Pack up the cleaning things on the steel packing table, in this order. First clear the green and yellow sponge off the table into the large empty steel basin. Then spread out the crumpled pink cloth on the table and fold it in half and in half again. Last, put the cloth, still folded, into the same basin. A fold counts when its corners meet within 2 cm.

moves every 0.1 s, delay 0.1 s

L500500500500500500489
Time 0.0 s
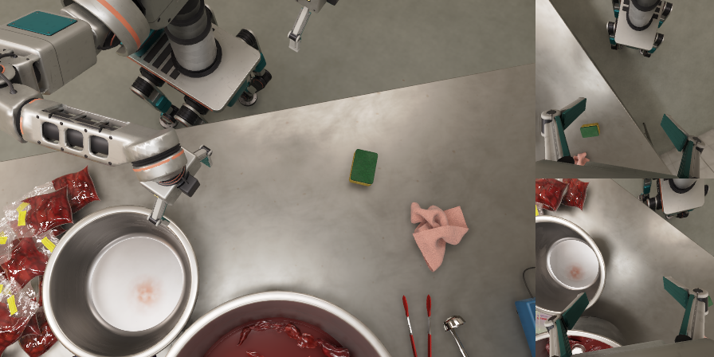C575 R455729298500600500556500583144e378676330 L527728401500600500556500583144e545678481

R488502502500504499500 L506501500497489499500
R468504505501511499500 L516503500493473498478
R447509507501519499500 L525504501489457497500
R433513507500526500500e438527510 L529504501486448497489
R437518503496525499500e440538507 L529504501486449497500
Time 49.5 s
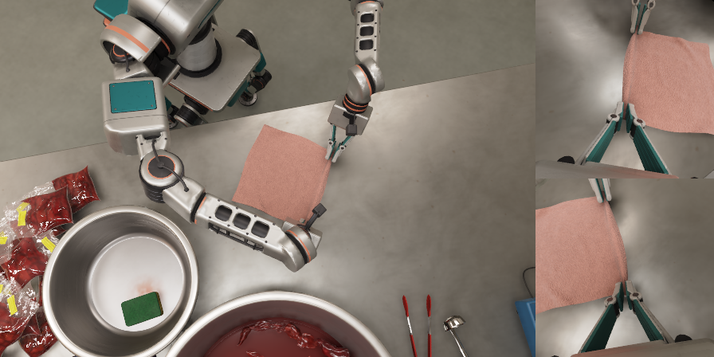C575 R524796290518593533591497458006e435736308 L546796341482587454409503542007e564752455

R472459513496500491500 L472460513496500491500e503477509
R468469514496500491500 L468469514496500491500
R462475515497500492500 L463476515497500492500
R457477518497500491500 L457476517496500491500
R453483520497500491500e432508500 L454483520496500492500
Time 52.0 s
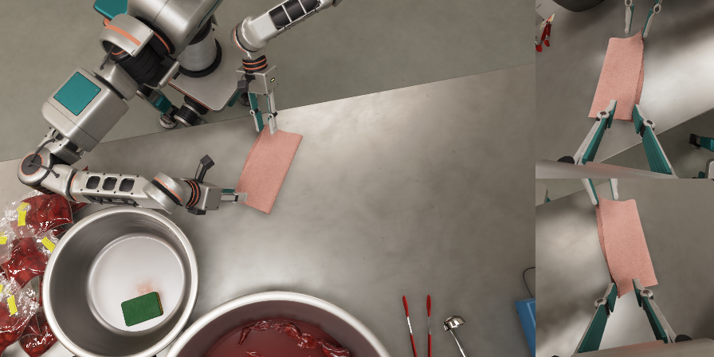C575 R477793310554583516581454463036e362758318 L499793361515577438419546537036e557737451

hold
R501501500
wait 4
R491479501501502500500 L507482513
R484460504502506501500 L516465526500498501500e518483526
R489455516504516504500 L532453536498493504500
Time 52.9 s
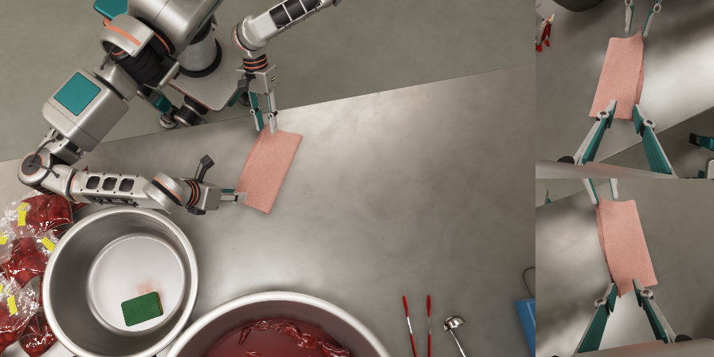C575 R475789310554583516580455461036e361758319 L500789364515577438419546537036e559735454

R502466529507526507500 L546455537497487506500
R518485538509534509500 L560464532495481509500
R527497542510538509503 L568471528494476511500
R530501544511540509503 L572475526493474512500
R531503545511540509503 L573476526493473513500
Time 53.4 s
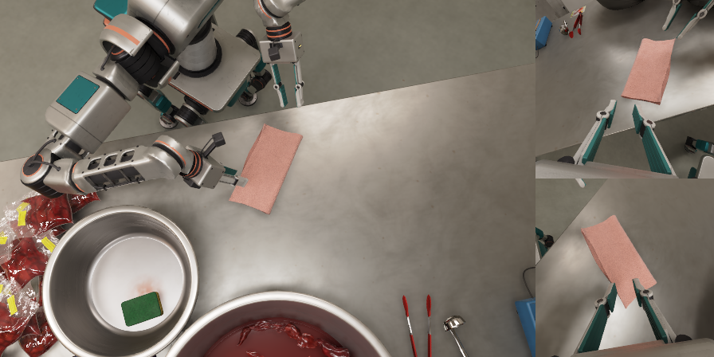C575 R480781324549587503561468427039e369752314 L522774376521575437408537514036e571732473

R532504545511540509500 L574477525493473513500
R532506545511540509500e569458481 L574477525493472513500
R532505546511541509500e575456486 L574476525493472512500
R532505546511541508500e580456493 L574476525493472512500
R532505546511541509500 L574477525493473512500
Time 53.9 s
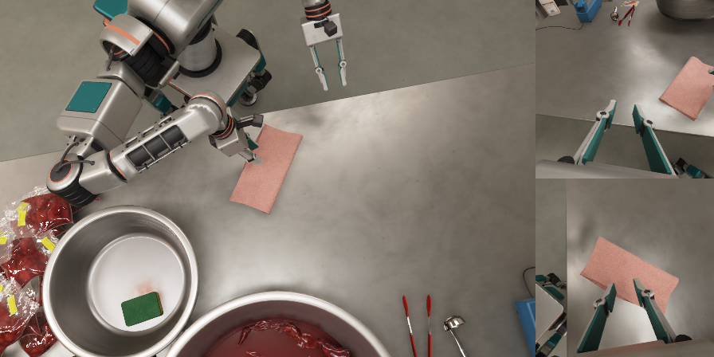C575 R494783343535593492511487401039e396736306 L553764387532574440406518473036e579734492

R532505546511541509500 L574477525493473512500
R532505546511540509500 L573477525493473512500
R530504544511538508500 L570478524493474511500
R521503533508528506500 L551483517495481508500
R512502519 L530491510497488505500
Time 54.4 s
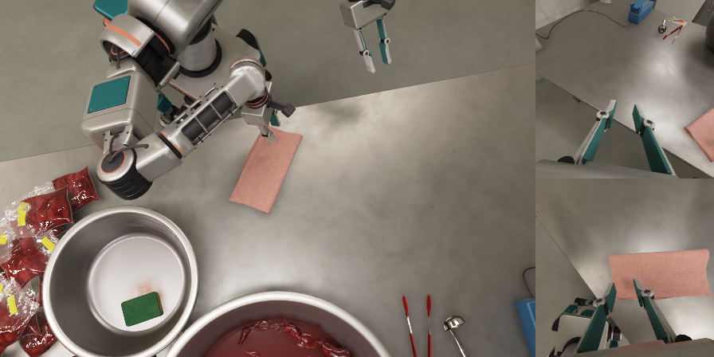C575 R505784358520597491466498406039e427725309 L578756395539574445417502444036e582735505

R505501507502507501500
R501500502 L502498501500498500500
hold
hold
R505514499 L500500499
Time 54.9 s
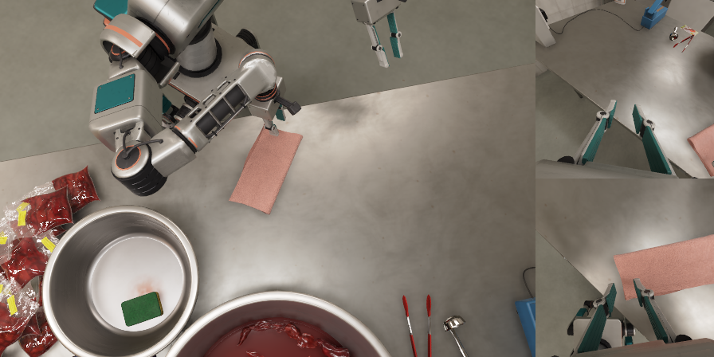C575 R506784360519598491460499408039e431725310 L581755396540574446420500440036e582735506

R510527499
R511535499500501500500
R509534499
R505529500 L500500500
R501524500
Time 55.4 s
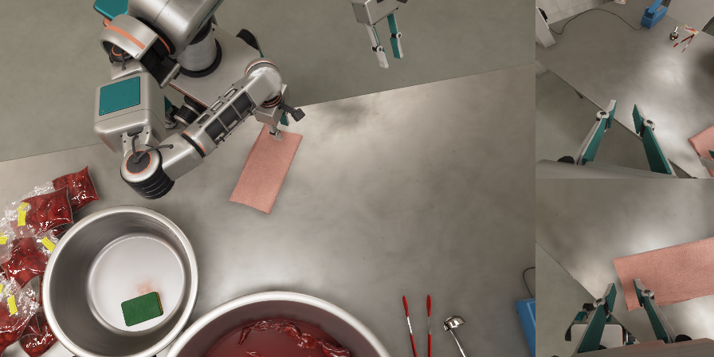C575 R510796359519598491460499409039e434730309 L581755395540574446420500441036e582735505

R500516498
R498510495500500500488
R497507493
R496507491501500500474
R496507491
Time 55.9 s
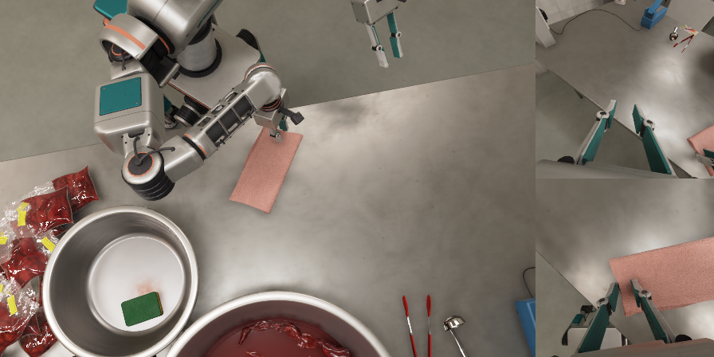C575 R509798358519598490460499409013e433732308 L581756396540574446420500441036e582735505

R496506492501500500493
R497507492501500500494
hold
R498508497
Re499500500
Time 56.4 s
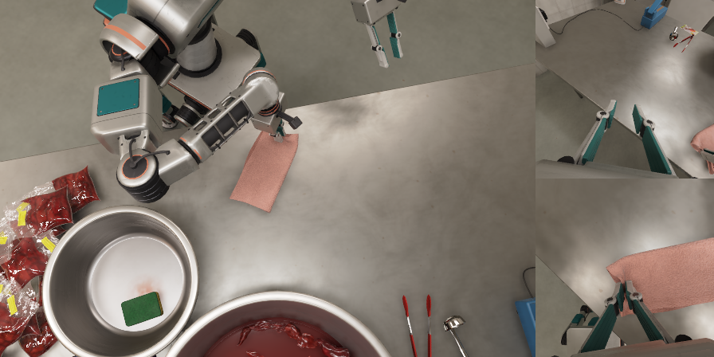C575 R508798356520598491460500408006e431733307 L581756396540574446420500441036e582735505

hold
hold
hold
hold
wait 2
R497494495503500499500
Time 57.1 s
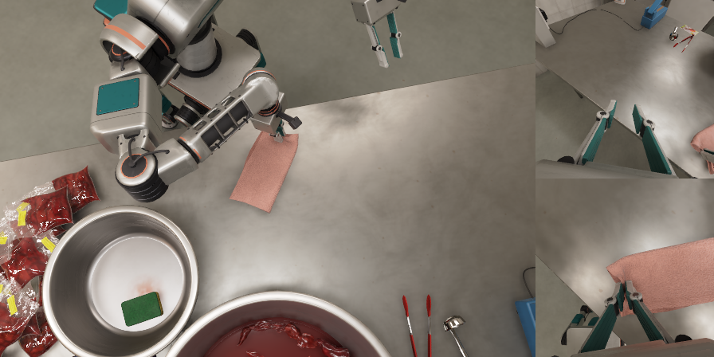C575 R508798356520598491460500408007e430732308 L581756396540574446420500441036e582735505

R495480491507500498500
R493469484510500496500
R492462480511500495500
R493471484
R495484490
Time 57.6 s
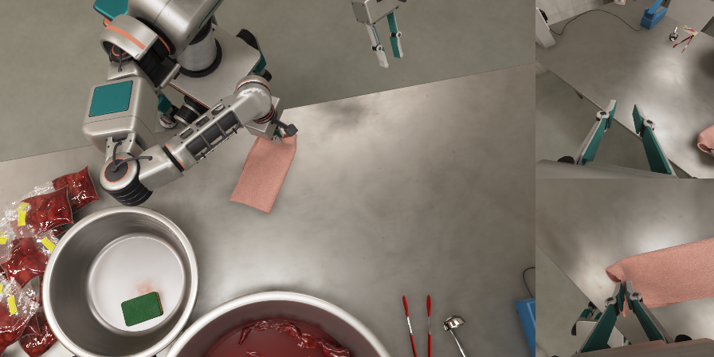C575 R506788351524597502460511409006e419733306 L581755396540574446420500441036e582735506

R498495496502500500500
hold
R500500500
hold
hold
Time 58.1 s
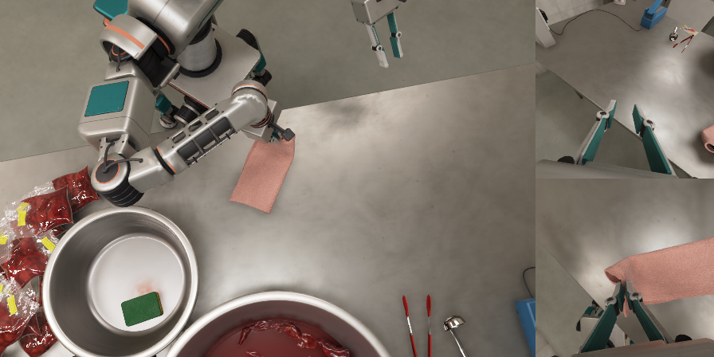C575 R505787350524597503460513409006e417734306 L581755395540574446420500441036e582735505

hold
R500501500
R500502500
hold
hold
hold
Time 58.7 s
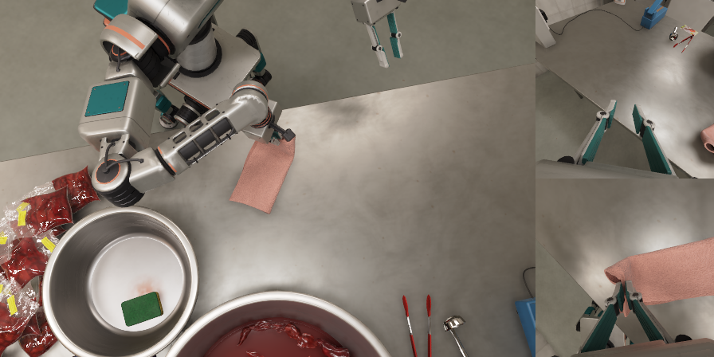C575 R505787350524597503460513409006e417734305 L581755395540574446420500441036e582735505

hold
R495491488504500498500
R489482475507500497500
R484477462510500496500
R480478455511500495500
R479483452512500495500
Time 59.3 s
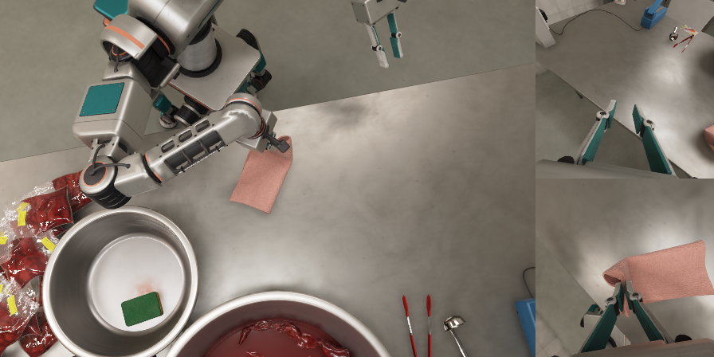C575 R501781341528595511461522411006e406737305 L581755396540574446420500441036e582735505

R478489449512500495490
R477496449512500495500
R478502450511500495500
R479509453511500495500
R481515456511500495500
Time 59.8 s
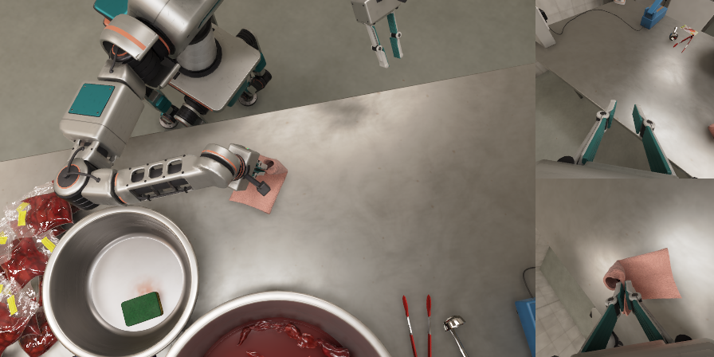C575 R493779321535590526463539415004e390745306 L581755396540574446420500441036e582735505

R483522462511500496500
R486527468511500496500
R489532476511500495500
R492533482511501495512
R494524486
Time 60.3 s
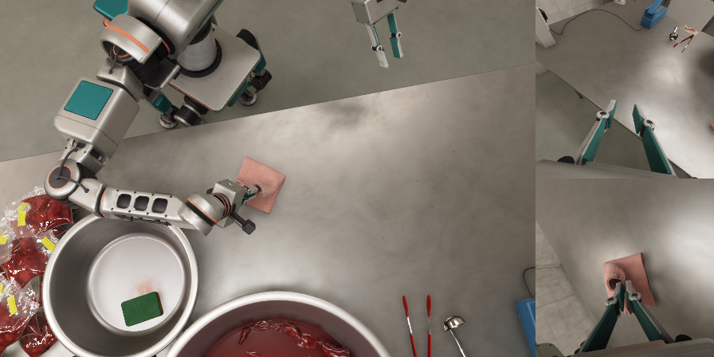C575 R487790310540583540466553422004e382751308 L581755395540574446420500441036e582735505

R495512488504501498528
R496502490
R496497491500500500509e500496500
R496497492500500500500
R497497493
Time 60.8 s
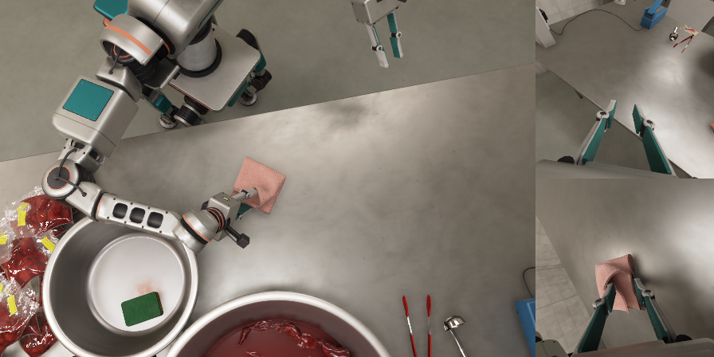C575 R485792305542580542467557425040e381752308 L581755395540574446420500441036e582735505

hold
R499499497
hold
hold
hold
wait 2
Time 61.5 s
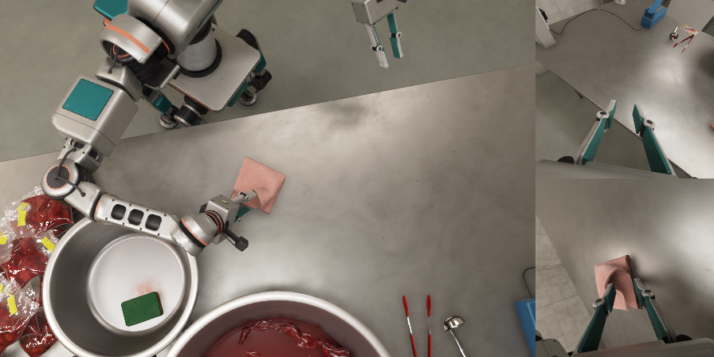C575 R485791304542580542467557425040e381751308 L581755396540574446420500441036e582735505

R500499500
hold
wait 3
R496498493
R493496485
R490492478499500500500
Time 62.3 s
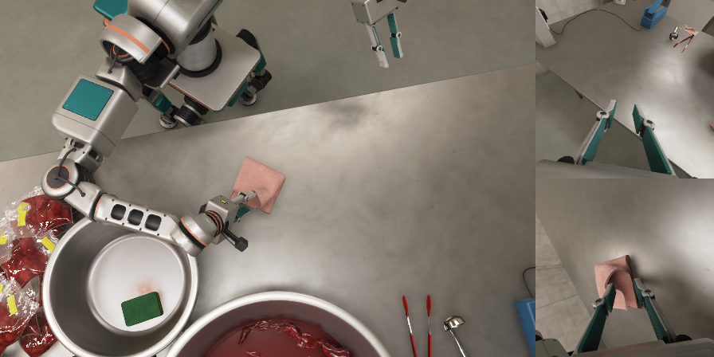C575 R484791303542580542467557425040e381751308 L581755396540574446420500441036e582735505

R490486477496499502505
R494475487487498506500
R500467501477497510516
R507469522469496513500
R511479535466496513500 L500500501
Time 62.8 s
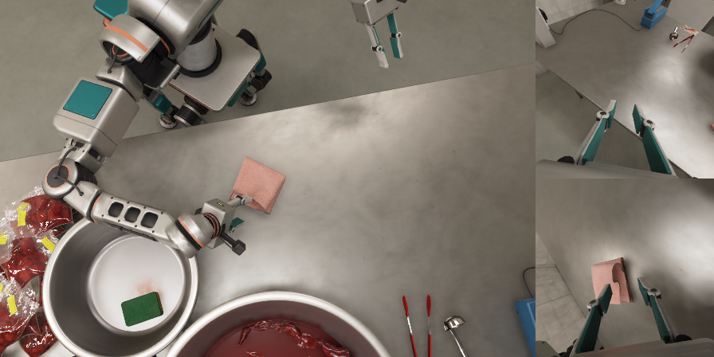C575 R482782299534590528465540415057e384747308 L581755395540574446420500441036e582735505

R510490531473497510500
R507496519
hold
hold
hold
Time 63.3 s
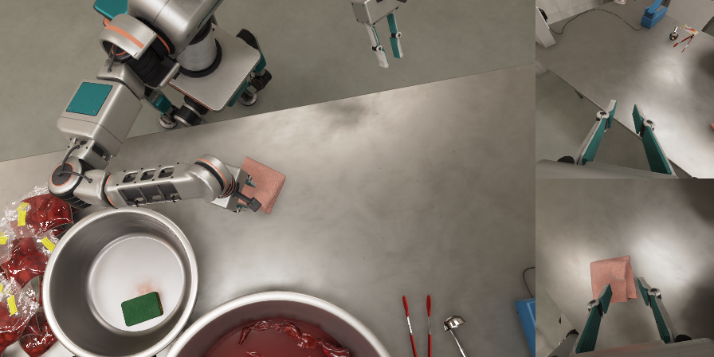C575 R485780307525597507465515408057e389743307 L581756396540574446420500441036e582735506

R500500500500500500500
R500500499502500499492
R503502496510498491500
R507503492519495482485
R509507488527493475500
R510510486529493472500
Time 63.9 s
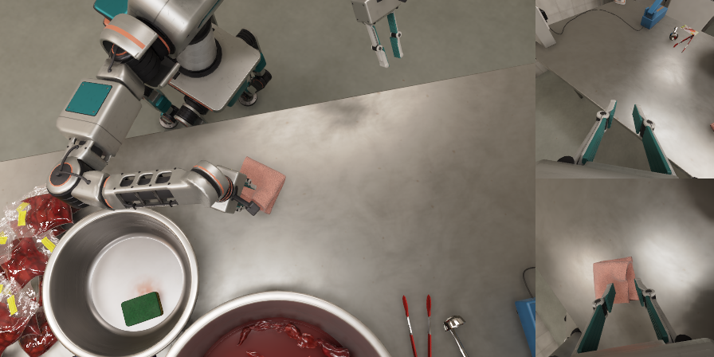C575 R487780306537590522472533410042e384747308 L581755396540574446420500441036e582735506

R509517489524495477500
R507523494516498483500
R504520497
hold
hold
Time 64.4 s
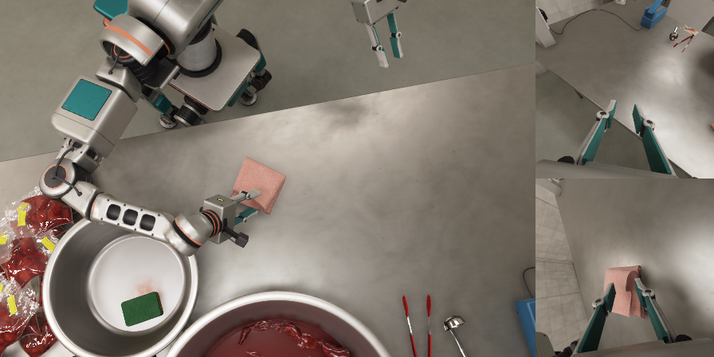C575 R489787303553574542486556419042e378753309 L581755396540574446420500441036e582735506

R500502500
hold
hold
R503500508
R507501515 L500500500
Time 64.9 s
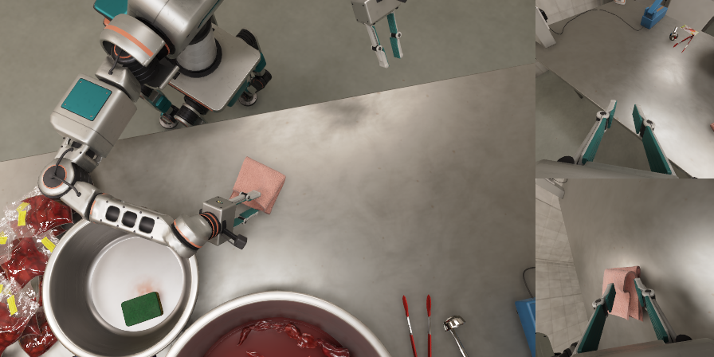C575 R489788303554573542486557419042e378753309 L581755396540574446420500441036e582735506

R510501521
R511501522500500500483
R508501515
R504502507500499500472e501495499
R501503500e501497500
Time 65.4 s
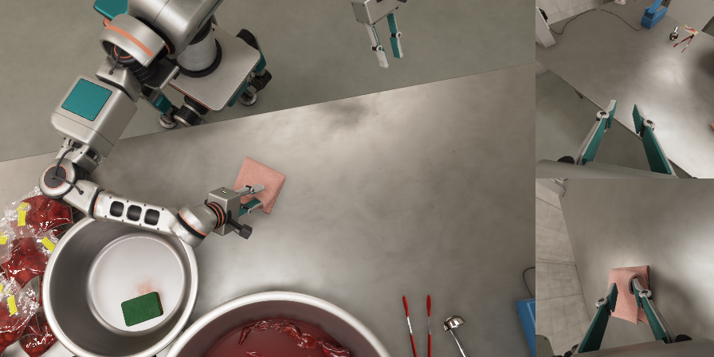C575 R492788310554573542486557419020e379753309 L581755396540574446420500441036e582735506

R500505496500500500488
R500506493
R500508493
R500507493500500500500
R500505495
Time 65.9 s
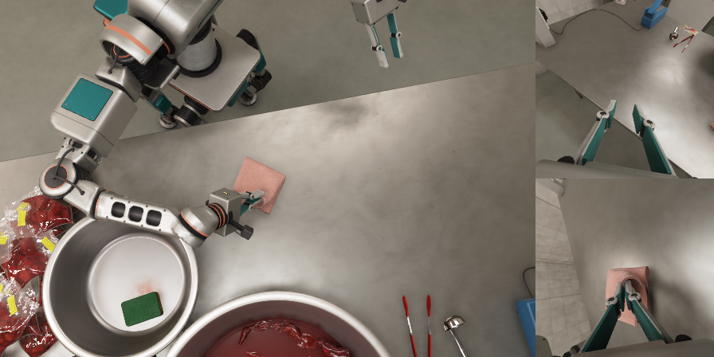C575 R492790308553573542486557419003e379753309 L581755396540574446420500441036e582735506

hold
hold
R500500500
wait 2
R502500494
R504500487
R505501482
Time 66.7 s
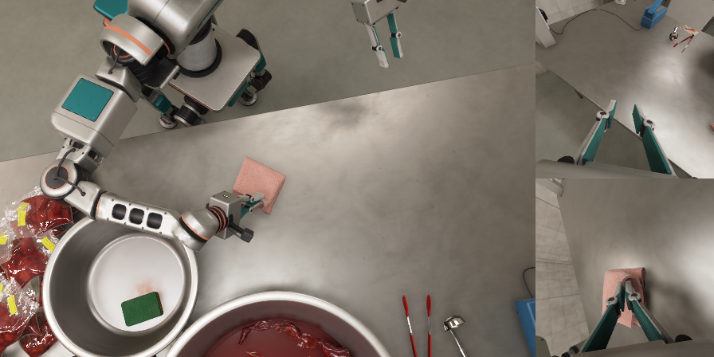C575 R493791306553573542486557419003e380753309 L581755396540574446420500441036e582735506

R506502480
R504501486
hold
R501500497
hold
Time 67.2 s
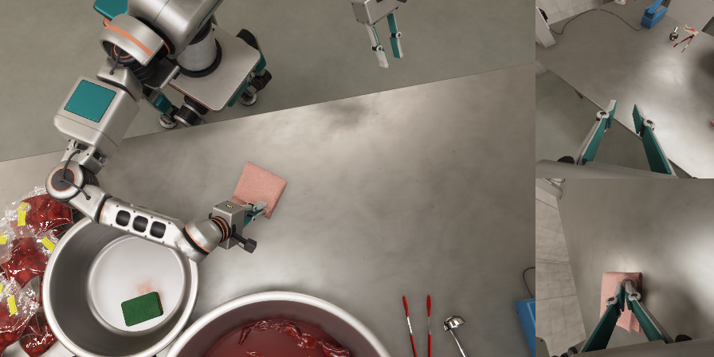C575 R494791301553573542486557419003e383752308 L581755396540574446420500441036e582735506

hold
hold
R502500497500497500500
R504500494500494500500
R506500493500491500500
R507500493500490500500
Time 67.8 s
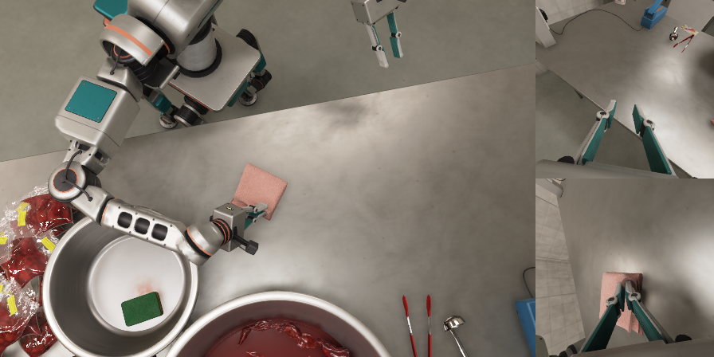C575 R495791299551573545490557418003e386752307 L581755396540574446420500441036e582735506

R505500495
hold
R501500499500498500500
hold
hold
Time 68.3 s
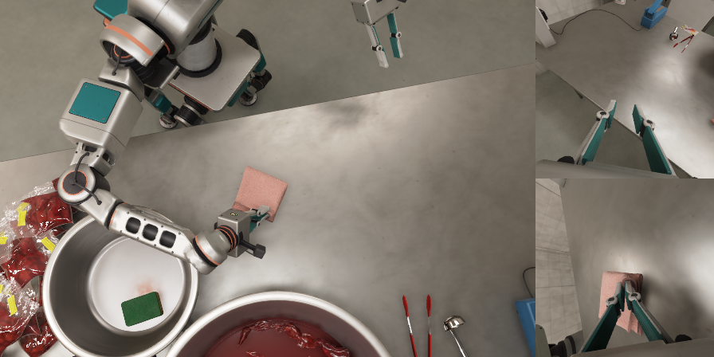C575 R496791298548573548495557418003e390751305 L581755396540574446420500441036e582735506

hold
R501492501
R502484503
R502478504
R502478503
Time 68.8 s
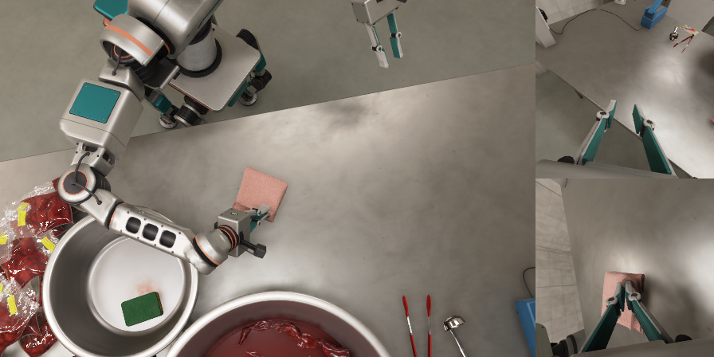C575 R497788299548573548495557418003e391751305 L581755396540574446420500441036e582735506

R501485497
R500491492
R500496492
hold
hold
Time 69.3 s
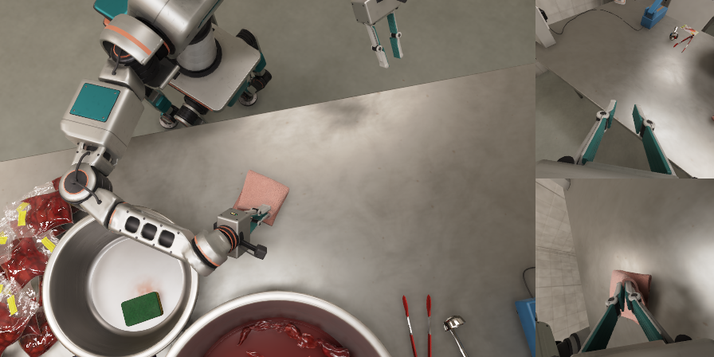C575 R497784297548573548495557418003e392749305 L581756396540574446420500441036e582735506

R500500499
hold
hold
R499508497
R498515495e497500501
R497521494
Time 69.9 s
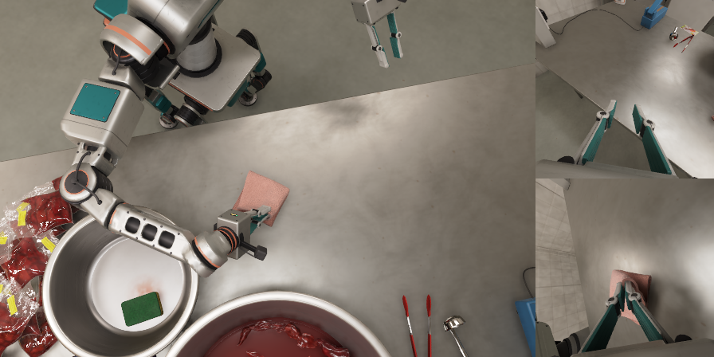C575 R497786296548573548495557418003e392750305 L581755396540574446420500441036e582735506

R498522495500500500523
R498516497
R499508499
R498500499
R496496498
